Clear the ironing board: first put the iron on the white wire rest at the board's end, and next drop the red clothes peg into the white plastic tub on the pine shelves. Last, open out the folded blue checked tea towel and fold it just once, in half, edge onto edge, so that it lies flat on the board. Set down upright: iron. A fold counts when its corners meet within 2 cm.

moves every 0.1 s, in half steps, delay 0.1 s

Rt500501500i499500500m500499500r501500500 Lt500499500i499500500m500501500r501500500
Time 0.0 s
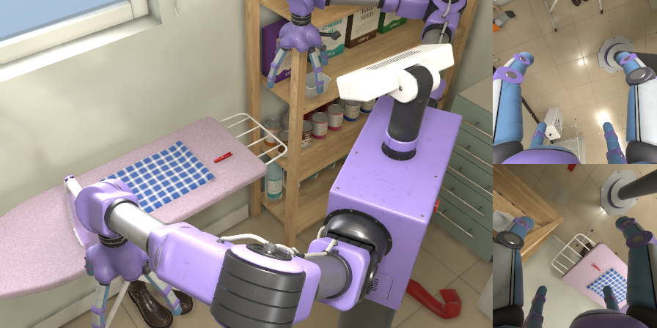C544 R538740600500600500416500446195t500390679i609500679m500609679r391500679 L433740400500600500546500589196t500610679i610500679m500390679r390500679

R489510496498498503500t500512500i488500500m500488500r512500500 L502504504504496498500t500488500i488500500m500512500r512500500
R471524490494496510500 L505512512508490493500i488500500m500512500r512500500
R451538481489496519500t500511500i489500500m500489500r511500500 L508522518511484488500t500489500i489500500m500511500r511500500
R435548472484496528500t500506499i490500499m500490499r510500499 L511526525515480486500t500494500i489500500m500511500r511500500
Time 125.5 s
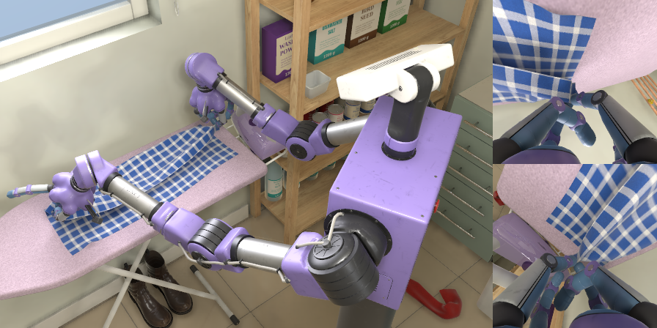C544 R469791601511598516437494577000t500492677i474500613m499511678r453500679 L353792504440578517500522402000t500502673i475500614m501484681r361500661

hold
hold
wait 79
R507512492499500502500 L507512492496498495500
R515526486497500505500 L512524486491496492500
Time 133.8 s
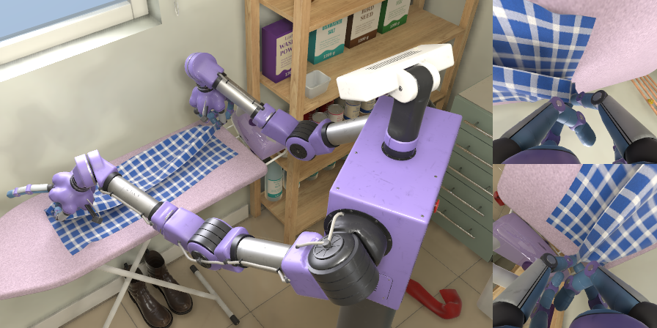C544 R469792601511598516437494577000t500492677i474500613m499511678r453500679 L353792504441579517500521402000t500502673i475500614m501484681r361500661

R516532484497500505500 L513530485491494492500
R515532486495500504500 L512532486491494492500
R510536490 L509536489491496495500
R504538498497500498500 L506536494493496496500
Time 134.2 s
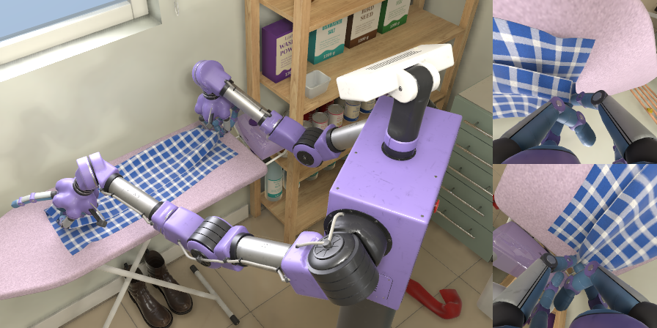C544 R472799597507599513437494577000t500492677i474500613m499511678r453500679 L356799500445583509505514401000t500502673i475500614m501484681r361500661

R500538500494500494500 L504538498493496496500
R499536497495502493500 L502536497494496499500
R508528491 L508528493493496496500
R513518482 L512518486491496492500
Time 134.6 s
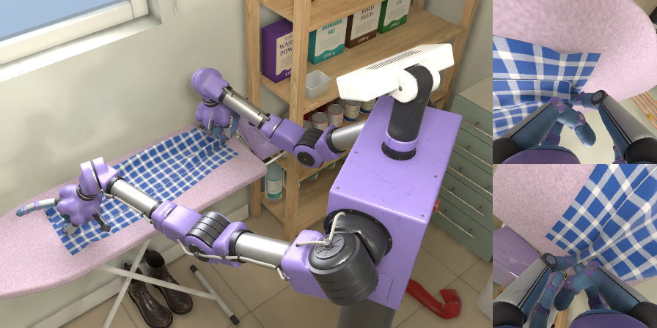C544 R473807597512599510438499578000t500492677i474500613m499511678r453500679 L357807499447584503508509401000t500502673i475500614m501484681r361500661

R515512481 L512506486491496492500
R512506484 L511504488492496493500
L508502491496498495500
R501500498
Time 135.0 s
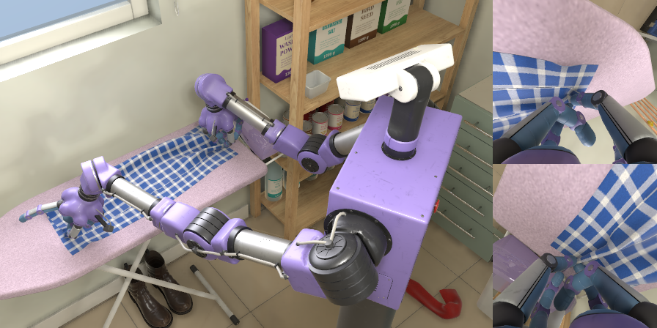C544 R475809593511599511438499578000t500492677i474500613m499511678r453500679 L360809496451587497511503401000t500502673i475500614m501484681r361500661

R500502500
hold
R501498498
R504486498502498504500 L500490496
R505476496506498506500 L503478490
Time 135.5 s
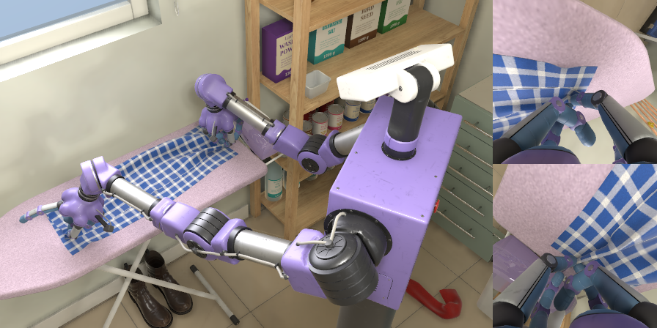C544 R475809593512599510438499578000t500492677i474500613m499511678r453500679 L360809496451587497511503401000t500502673i475500614m501484681r361500661

R507470495508498507500 L508472486
R508472493507498508500 L509476484
R511480493507498508500 L509482484
R509486492505500507500 L508486486
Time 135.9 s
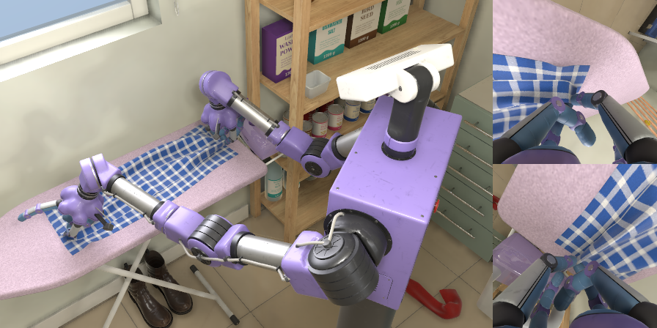C544 R477803592506599516437491577000t500492677i474500613m499511678r453500679 L362804493451587497511503401000t500502673i475500614m501484681r361500661

R506492494502500504500 L505494491
hold
hold
hold
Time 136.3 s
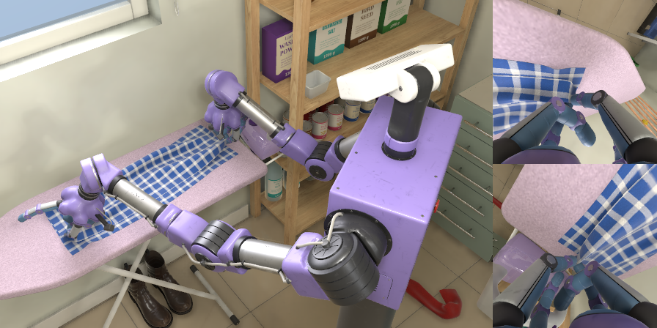C544 R478801591502598518437487576000t500492677i474500613m499511678r453500679 L363802491451587497511503401000t500502673i475500614m501484681r361500661

hold
hold
hold
hold
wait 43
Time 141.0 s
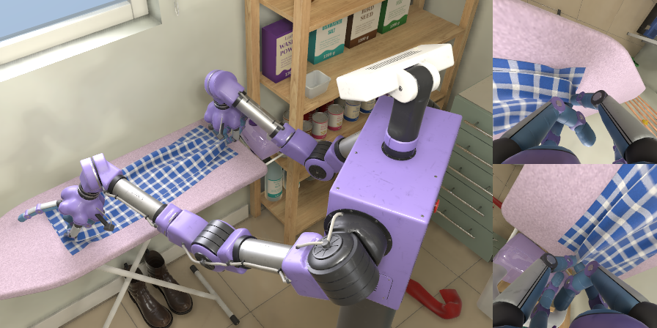C544 R478801591502598518437487576000t500492677i474500613m500511678r453500679 L363802491451587497511503401000t500502673i475500614m501484681r361500661

hold
hold
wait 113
R494510506 L499508502
R489518512499500497500 L499516502
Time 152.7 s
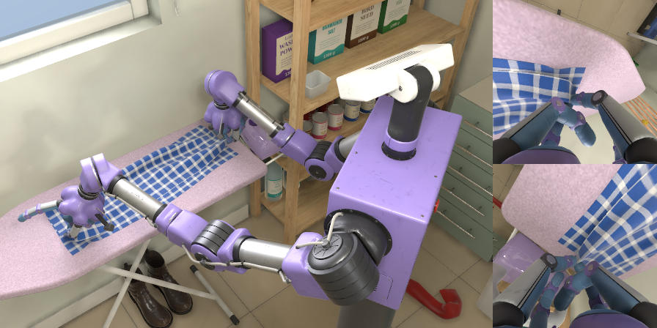C544 R478801591502598518437487576000t500492677i474500613m501511678r453500679 L363802491451587497511503401000t500502673i475500614m501484681r361500661

R488522514 L497518501
R488520514 L498518499
R490520513 L499516502
R491516511501500498500 L499516502
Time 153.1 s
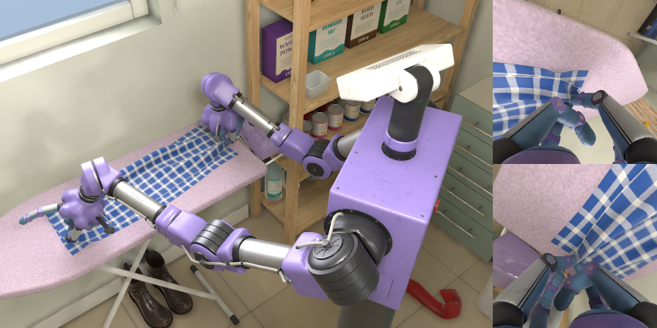C544 R475806594504598517437489576000t500492677i474500613m501511678r453500679 L362806492451587497512503401000t500502673i475500614m501484681r361500661

R492516509 L499514502
R493514508 L498512499
R497508505500500500500 L500508500
R499502502
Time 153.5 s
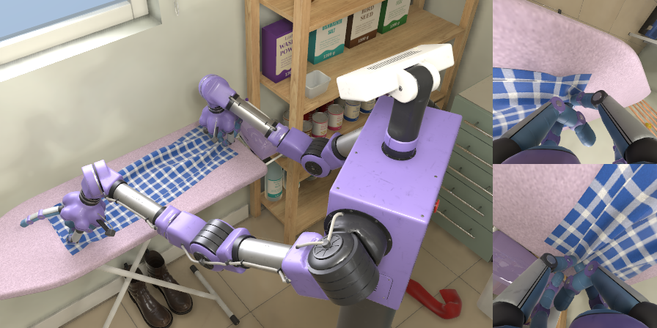C544 R474809596505598518436490576000t500492677i474500613m501511678r453500679 L362809492451587497511503401000t500502673i475500614m501484681r361500661

hold
hold
Rt500490500
hold
Rt500489500
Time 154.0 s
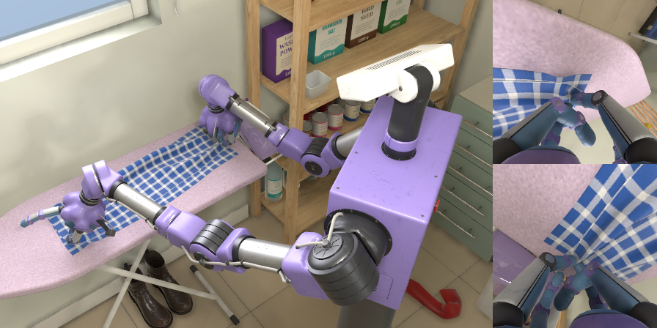C544 R474809596505598518436490577001t500488677i474500613m500508677r453500679 L362809492451587497511503401000t500502673i475500614m500484681r361500661

Rt500489500
Rt500489499
Rt500488499
Rt500485501
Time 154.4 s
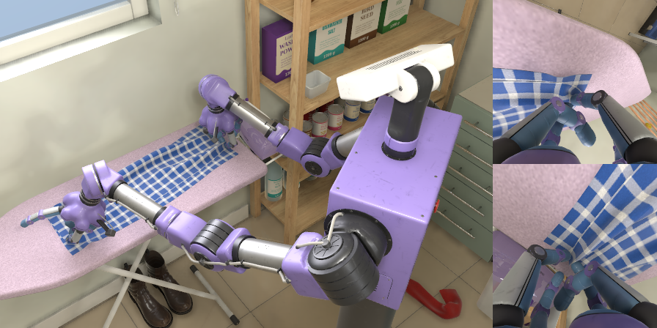C544 R474809596505598518436490577010t500474676i474500613m500503674r453500679 L362809492451587497511503401000t500502673i475500614m500484681r361500661

Rt500483502
Rt500481502
Rt500481501
Rt500483501
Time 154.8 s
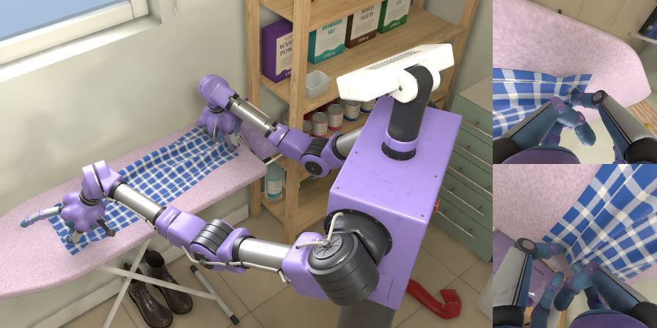C544 R474809596505598518436490577029t500454678i474500613m500503674r453500679 L362809492451587497511503401000t500502673i475500614m500484681r361500661

hold
Rt500493501
hold
Lt500502501
Lt500513504
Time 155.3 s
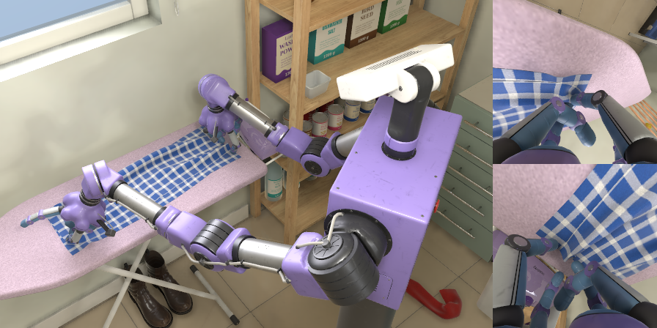C544 R474809596505598517436490577040t500443678i474500613m500503674r453500679 L362809492451587497511503401000t500502673i475500614m500484681r361500661

hold
Lt500513503
Lt500513502
Lt500513502
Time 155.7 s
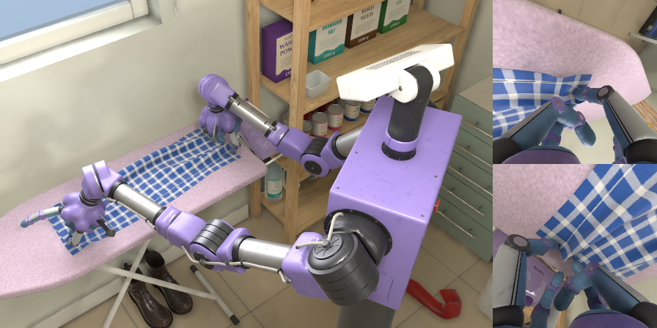C544 R474809596505598517436490577040t500443678i474500613m500503674r453500679 L362809492451587497511503401009t500516677i475500614m500487679r361500661

Lt500513501
Lt500513501
Lt500513500
Lt500513499
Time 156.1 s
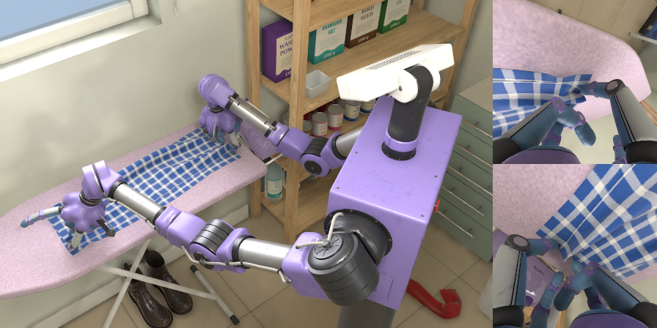C544 R474809596505598517436490577040t500443678i474500613m500503674r453500679 L362809492451587497511503401025t500532678i475500614m500487679r361500661

Lt500513499
Lt500514499
Lt500515500
R500500500 L500498500t500513501
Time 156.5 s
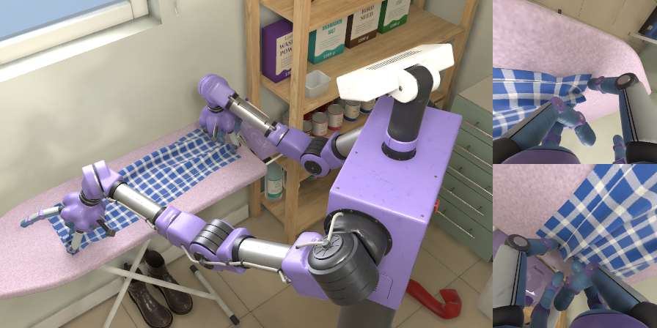C544 R474809596505598517436490577040t500443678i474500613m500503674r453500679 L362809492451587497511503401042t500549678i475500614m500487679r361500661

R500490500 L500492504
R500478500 L501486510t500504501
R492472502 L503486523
R480478507 L503490534
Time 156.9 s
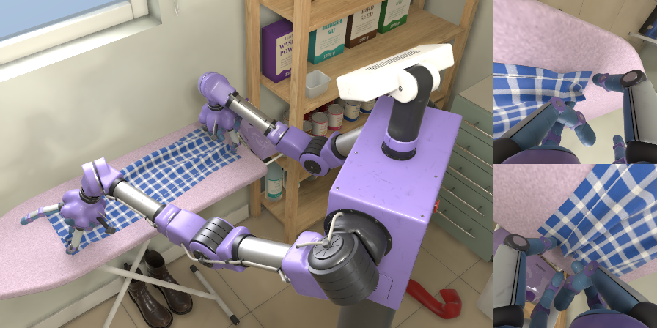C544 R473806596505598518436490576043t500440679i474500613m500503674r453500679 L362807493451587497511503401052t500559679i475500614m500488679r361500661

R471486511 L503496539
R471494511 L504500533
R482496508 L503500518
hold
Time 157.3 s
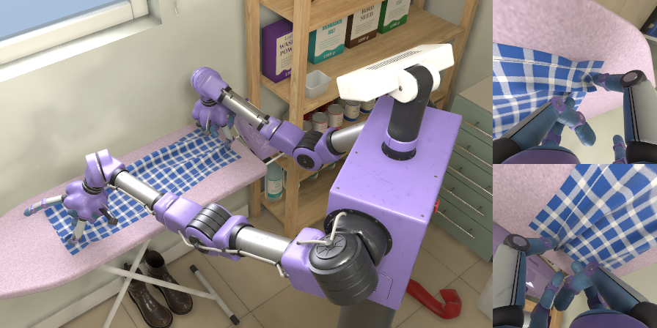C544 R468803598505598517436490577043t500440679i474500613m500503674r453500679 L363806501451587496511502401053t500559679i475500614m500488679r361500661

R500500500
hold
hold
R499510502 L501498503508504498500
R498520503 L502498508518508497500
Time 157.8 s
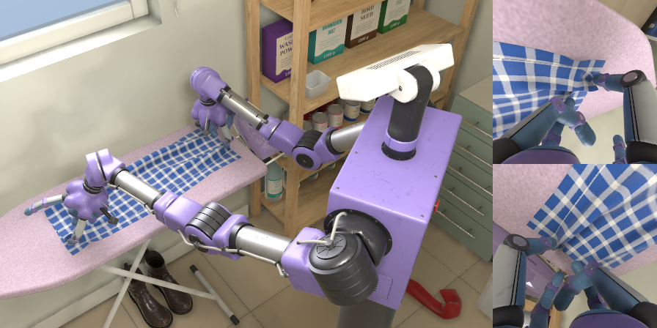C544 R467803598505598518436490577043t500440679i474500613m500503674r453500679 L363806501451587497511503401053t500559679i475500614m500488679r361500661

R495522504 L501504510518508497500
R495518504 L500508512514508496500
R495516504 L499508513508506498500
R497514505 L498510511
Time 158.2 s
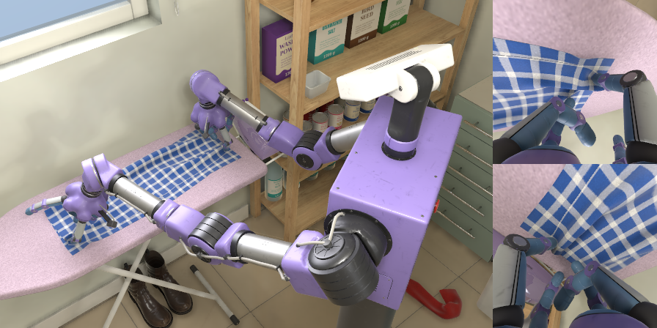C544 R466807599505598517437490577043t500440679i474500613m500503674r453500679 L364807504454588510506514401052t500559679i475500614m500488679r361500661

L498506508
L498502503
hold
hold
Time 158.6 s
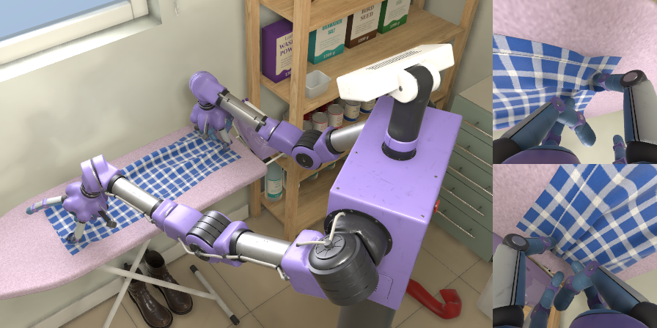C544 R466808600506598517436490577044t500439679i474500613m500503674r453500679 L363808505454588511505515401053t500560679i475500614m500488679r361500661

hold
R505504496 L502502497
R509504489 L505502491
R514504483 L508502486
R517504478 L507502483
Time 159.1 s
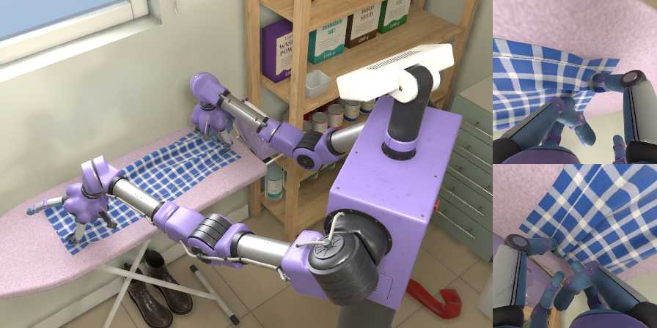C544 R467809598505598517436490577041t500443678i474500613m500503674r453500679 L364808504454588511505515401052t500559679i475500614m500488679r361500661

R521504475 L508502482
R522504474 L511502481
R522504474 L511502481
R518504476 L510502483
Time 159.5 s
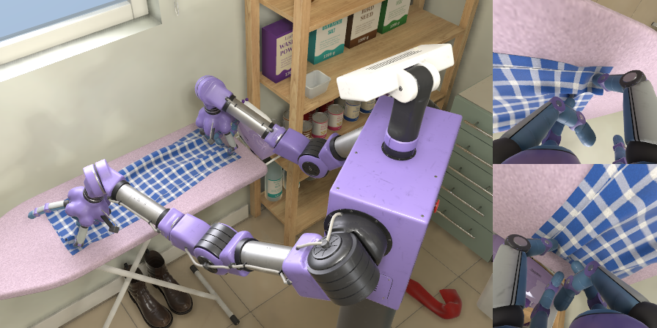C544 R472809593505598518436489576040t500443678i474500613m500503674r453500679 L366808500454588511505515401051t500558678i475500614m500488679r361500661

R511504485 L505502487
R504504493
hold
hold
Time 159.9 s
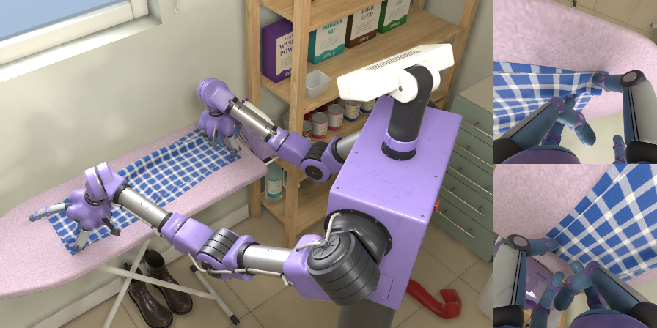C544 R473809591505598517436490577040t500444678i474500613m500503674r453500679 L367808498454588511505515401051t500558678i475500614m500488679r361500661

R506504490 L504502493
R512502484 L509500489
R510498487 L508494491
R502490492 L502488497
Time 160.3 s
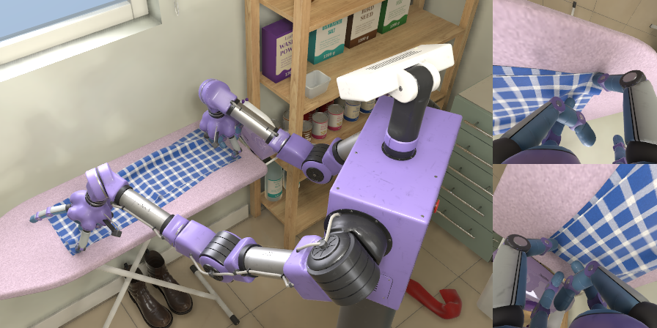C544 R475809589505598517436490576040t500443678i474500613m500503674r453500679 L369808497454588511505515401051t500558679i475500614m500488679r361500661

R488480493 L502476504
R474472492 L507466508501500498500
R459472483496500502500 L512464516502500497500
R450474471492500502500 L516468521504502493500
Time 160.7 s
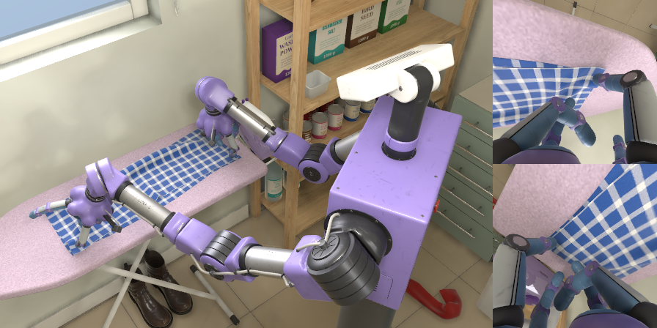C544 R471804587505598517436490577043t500440679i474500613m500503674r453500679 L370802498455588512505516401052t500559679i475500614m500488679r361500661

R447482460488500505500 L523478525506504490500
R446492453484500507500 L525490528508504486500
R447500451482502508500 L525496528509504484500
R447500448481502510500 L525496528507504483500
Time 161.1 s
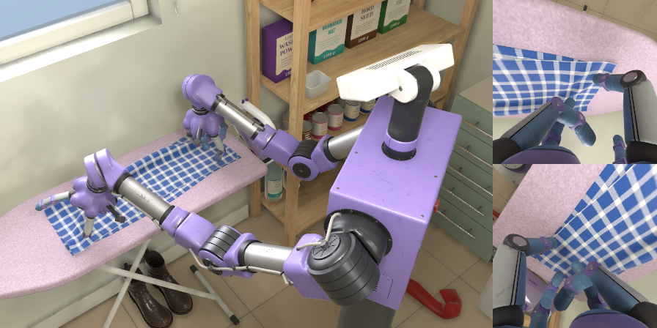C544 R459801578501600507437495578043t500440679i474500613m500503674r453500679 L375798503462591517504520402052t500559679i475500614m500488679r361500661

R447500448481500510500 L525496528507506483500
R448498449481500510500 L525496528509506484500
R449498448479500509500 L525498528509506484500
R449496448478500510500 L527500529510506483500
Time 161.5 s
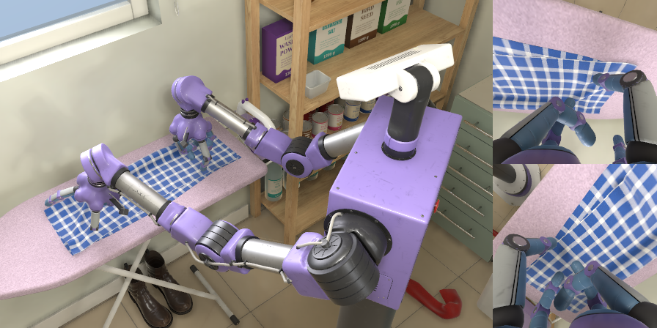C544 R448801566495600493438503578043t500440679i474500613m500503674r453500679 L381798510474594524503525403052t500559679i475500614m500488679r361500661

R449496448478500510500 L526500531510504483500
R449496448480500511500 L525500528510504483500
R449496448480500511500 L525500528510506483500
R449496448479502509500 L523500527510506483500
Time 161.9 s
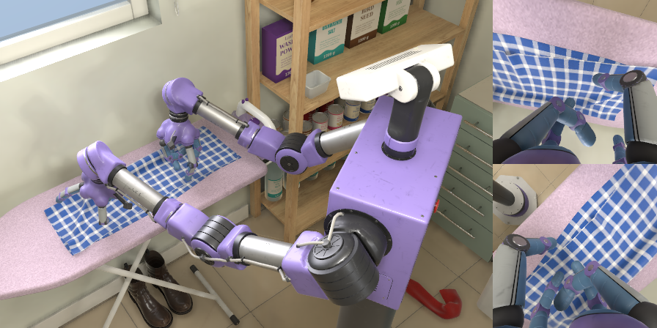C544 R436800554488597477437511577043t500440679i474500613m500503674r453500679 L387798517486594531504532405052t500559679i475500614m500488679r361500661

R452502451481502510500 L523504527507506483500
R458508457483500509500 L523510525508504486500
R471520470489500507500 L517518519506502490500
R482528483493500505500 L510530510503502495500
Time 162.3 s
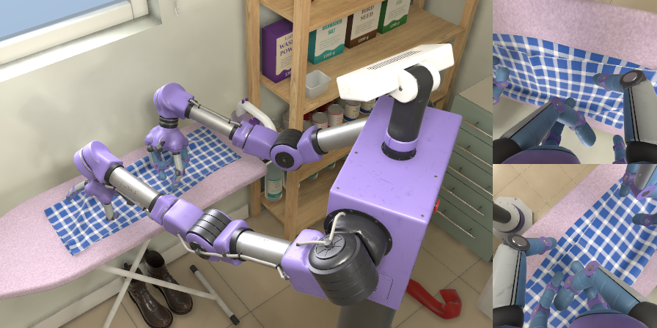C544 R426801543483592464437518575043t500440679i474500613m500503674r453500679 L392799523498593537504537407052t500559679i475500614m500488679r361500661

R492530493 L506528506
R496522500 L505522503
R498512499 L502510501
R500504500
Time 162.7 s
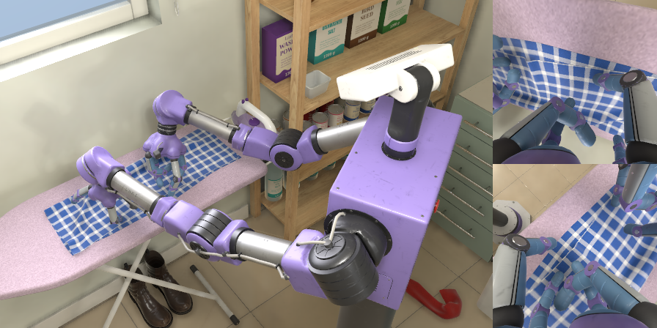C544 R424806542482591462437519575043t500440679i474500613m500503674r454500678 L394804524499593537504537407052t500559679i475500614m500488679r361500661

hold
hold
R503504495 L501502498
R508506491 L504502493
R513506485 L507502488
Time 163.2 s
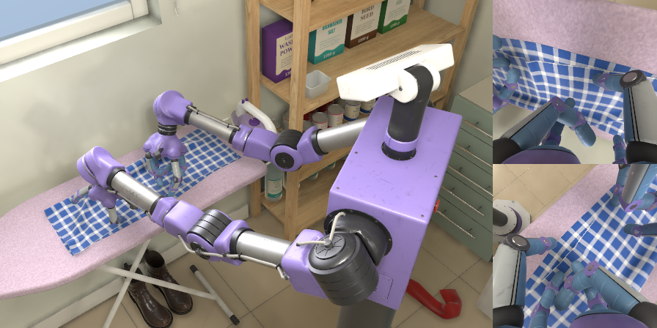C544 R425806541482591462437519575043t500440679i474500613m500503674r454501678 L394805523499593537504537407052t500559679i475500614m500488679r361500661

R515504481500500500500 L509502484
R517504478 L509502484
R519504479 L510502483
R517504482r497498501 L509502484
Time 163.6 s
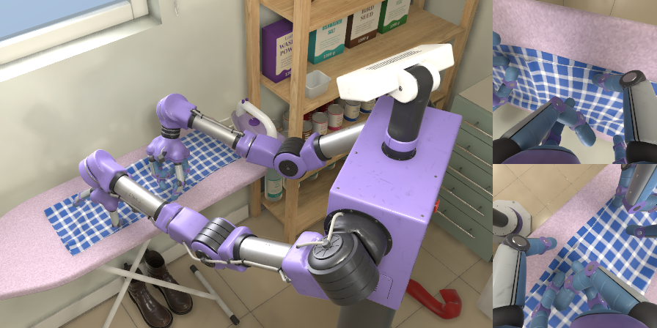C544 R428806537482591463437518575043t500440679i474500613m500503674r456502678 L396805520499593538504538407051t500558678i475500614m500488679r361500661

R513504485 L507502488
R509504489
hold
hold
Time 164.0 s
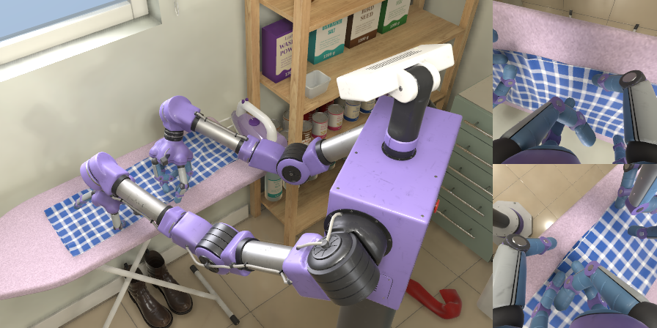C544 R430806535482591463437518575043t500440679i474500613m500503674r456502678 L397805518499593537504537407050t500557678i475500614m500488679r361500661

hold
hold
R500488500 L498484499
R503468502 L497464498
R508450509501500503500 L490448497501500503500
